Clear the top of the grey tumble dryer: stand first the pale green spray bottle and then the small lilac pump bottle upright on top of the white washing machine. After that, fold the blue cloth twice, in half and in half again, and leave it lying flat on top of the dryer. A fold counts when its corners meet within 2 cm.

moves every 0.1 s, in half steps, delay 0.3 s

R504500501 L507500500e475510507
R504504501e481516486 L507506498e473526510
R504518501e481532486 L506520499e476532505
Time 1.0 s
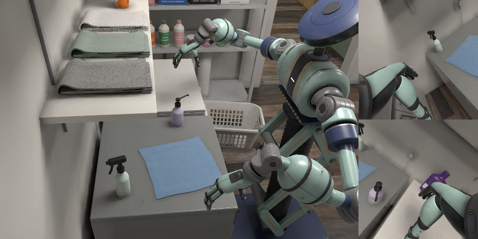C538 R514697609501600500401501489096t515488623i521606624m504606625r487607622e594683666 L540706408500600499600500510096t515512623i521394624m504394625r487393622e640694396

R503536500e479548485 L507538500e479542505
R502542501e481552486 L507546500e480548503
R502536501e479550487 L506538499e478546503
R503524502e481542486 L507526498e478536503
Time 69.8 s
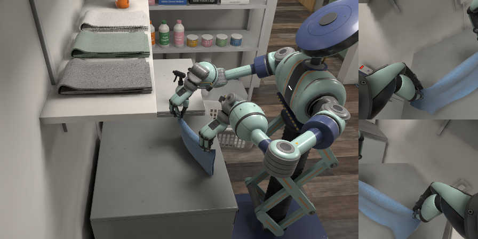C538 R504720530500600500413500450000t515536625i521550625m503548625r488547622e558712607 L530722484500600500587500549001t514463625i521446626m504447627r487453622e584669419

R459536475 L458536476e490516510
R461536476 L459536478
R462534477 L461534479
R470522483 L470524483
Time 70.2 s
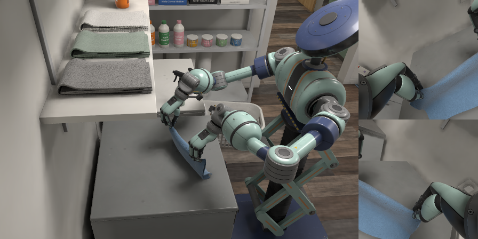C538 R493729524500600500413500450000t515536625i521550625m503548625r488547622e557713599 L519731478500600500587500550001t514463625i521446626m504447627r487453622e584674418

R484514488 L484514488
R496506495 L495506494
hold
hold
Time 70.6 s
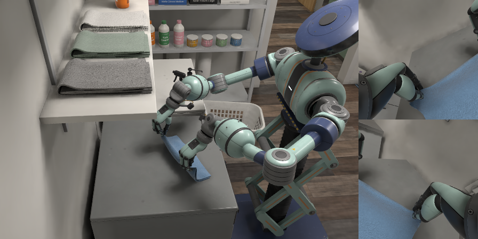C538 R485735520500600500413500450000t515536625i521550625m503548625r488547622e556713594 L512737474500600500587500550001t514463625i521446626m504447627r487453622e584677419

hold
hold
hold
R497506498 L497504498
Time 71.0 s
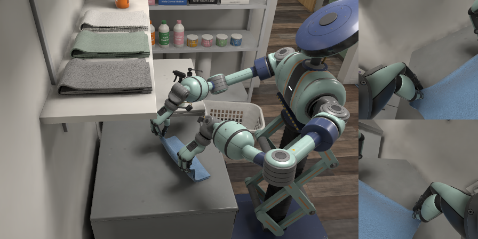C538 R484736519500600500413500450000t515536625i521550625m503548625r488547622e556713594 L511738473500600500587500550001t514463625i521446626m504447627r487453622e584677418

R489514494 L489514494
R481526489 L481526489
R476534485 L476534485
R476538482 L472536484
R476538485 L472534484
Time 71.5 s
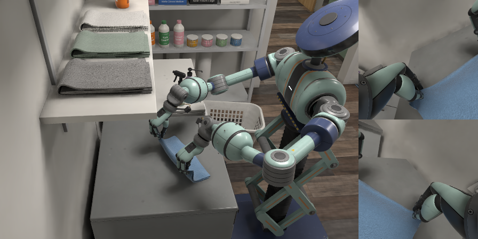C538 R482739518500600500413500450000t515536625i521550625m503548625r488547622e556713592 L509741472500600500587500550001t514463625i521446626m504447627r487453622e584678419

R477532483 L475530484
R478528486 L475526484
R484520488 L479520487
R489514492 L486512489e486510519
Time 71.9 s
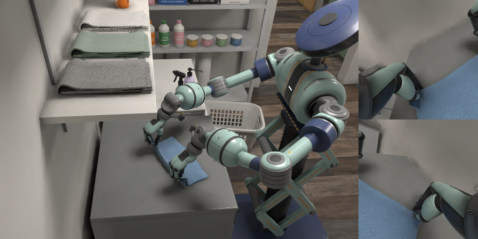C538 R476747515500600500413500450000t515536625i521550625m503548625r488547622e556712586 L502748468500600500587500550001t514463625i521446626m504447627r487453622e582682420

R495504496 L494506495e488506516
Le489504514
hold
hold
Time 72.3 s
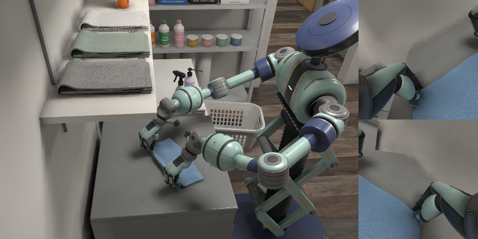C538 R471752512500600500413500450000t515536625i521550625m503548625r488547622e556710580 L498752465500600500587500550001t514463625i521446626m504447627r487453622e581684422

hold
hold
R506498502
hold
hold
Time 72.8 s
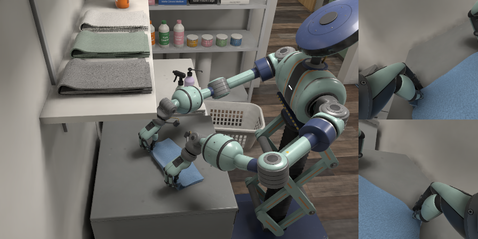C538 R471752512500600500413500450000t515536625i521550625m503548625r488547622e556710579 L498753465500600500587500550001t514463625i521446626m504447627r487453622e581684422

R504498501t504533484i498483491m502495496r499503501 L500498500t505466483i499517492m500511493r500497500
R503498500t501511495i499503500m500511501r499513502e492478474 Lt502488494i500499498m500495498r499485502
R503496500t500483500i500526502m500525502r498530502e491474478 L501498498t500516499i498479500m500481499r499468502
R502494501500500500500t500472500i500531500m500528501r500532500e492472477 L501496498t500527500i495472501m501477500r500472500
Rt500467500i500529498m501522499r501521499e493474472 L498492499t500531500i497474500m501481499r501484498
R504492501t500483500i500514498m501515499r502510498 L498494499t500516500i498487499m500487499r501491498
R504488501t500495499r501505498 L500490497i499496499r501495499
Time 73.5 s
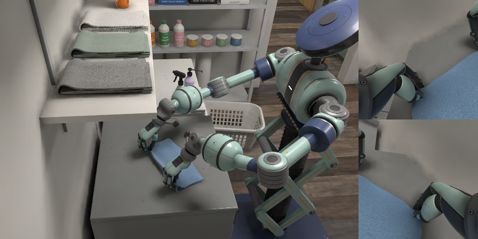C538 R471752511500600500413500450005t515538623i521558627m503559626r486561624e556708579 L497753465500600500587500550006t515462624i524441625m503440626r486438624e581684422

R504484498m500504500r500503499e495470474 L501486498t500499500
R506484499t500501500 L501478498i500501500m500499500
R503480502 L503468500
R506472502 L503450502500504500500
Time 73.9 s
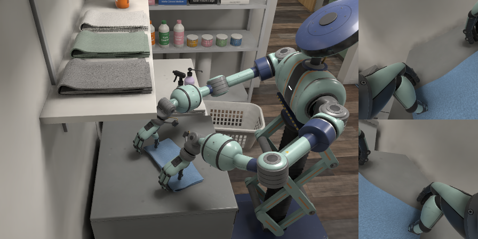C538 R470751511500600500413500450061t515509624i521585625m504584625r488584622e554705579 L496751465500600500587500550057t515490624i521417625m504418625r487418622e581683422

R509462502 L505440504500506500500e491474508
R512454504 L506450505500512500500
R516450509 L508472509500520500500
R523456517 L509492514500530500500
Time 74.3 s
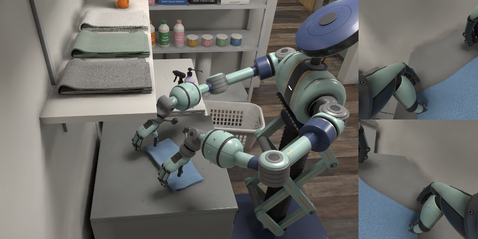C538 R469747511500600500413500450061t515509624i521585625m504584625r487585622e554703579 L496745465500600500587500549056t515489624i521418625m504418625r488417622e582681421

R529466524 L510498517500536500500
R541476532 L513502519501538498500
R550480540 L513502519501538498500
R557484544 L513502519500540500500
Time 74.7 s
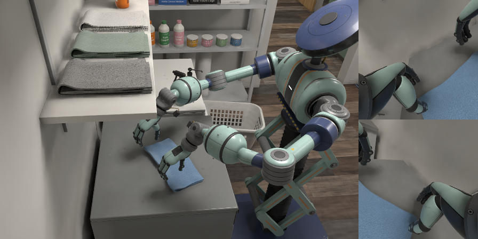C538 R472738512500600500413500450061t515509624i521585625m504584625r487585622e553701584 L497738467500600500593501536056t515489624i521418625m504418625r488417622e584677419

R558484545 L514502518500540500500e496502502
R558484545e508510550 L514502518500538500500
R557484544e509504549 L511502518500538500500
R556482546 L511500518500538500500
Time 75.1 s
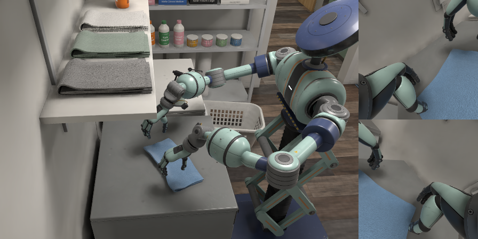C538 R481734520499600500413499450061t515509624i521585625m504584625r487585622e554705597 L499739471500600500600500508056t515489624i521418625m504418625r488417622e586678416

R558486545 L514504518501538498500
R557484544 L513502519501538498500
R557484544 L513502519500538500500
R556482546 L513502519500540500500
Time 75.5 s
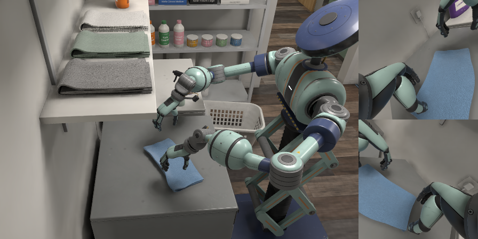C538 R492731530499600500413499450061t515509624i521585625m504584625r487585622e557708611 L501740474500600499598499479056t515489624i521418625m504418625r488417622e588677414

R558484545 L513502519500540500500
R557484544 L515502521501538498500
R557484544 L513502519501538498500
R555486543 L513502519502540501500
